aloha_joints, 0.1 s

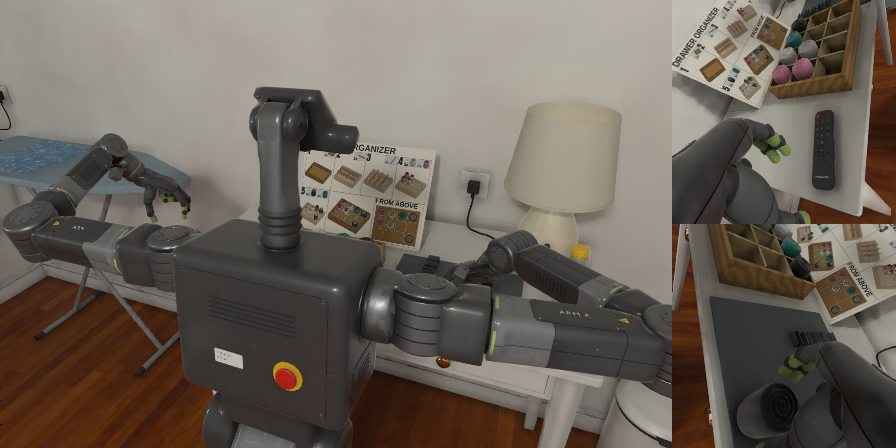R joints 85 84 -82 134 83 -50 3, 380 -244 72, 0 0 -100, 68 73 0, 74, tips 15 2 125, 24 91 125, 6 92 126, -10 40 66, -22 39 60. L joints 97 97 -76 85 122 -84 -61, 376 545 167, 0 0 -100, -64 77 -1, 61, tips 15 -9 125, 24 -85 126, 6 -85 126, -10 -40 66, -21 -39 60. Torso joints 184. Camera -473 -321 738, 80 35 -48, 38 -92 -4
[1.695, 1.697, -1.327, 1.478, 2.127, -1.459, -1.066, 0.64, 0.015, -0.009, 0.125, 0.024, -0.085, 0.126, 0.006, -0.085, 0.126, -0.010, -0.040, 0.066, -0.021, -0.039, 0.060, 1.491, 1.472, -1.429, 2.332, 1.454, -0.871, 0.053, 0.77, 0.015, 0.002, 0.125, 0.024, 0.091, 0.125, 0.006, 0.092, 0.126, -0.010, 0.040, 0.066, -0.022, 0.039, 0.060, 0.184]

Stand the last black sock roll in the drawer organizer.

[1.695, 1.697, -1.327, 1.478, 2.127, -1.459, -1.066, 0.64, 0.015, -0.008, 0.125, 0.024, -0.084, 0.126, 0.006, -0.085, 0.125, -0.010, -0.040, 0.066, -0.021, -0.040, 0.059, 1.491, 1.473, -1.428, 2.332, 1.454, -0.871, 0.054, 0.60, 0.015, 0.011, 0.125, 0.024, 0.081, 0.125, 0.006, 0.082, 0.126, -0.010, 0.040, 0.066, -0.021, 0.039, 0.060, 0.184]
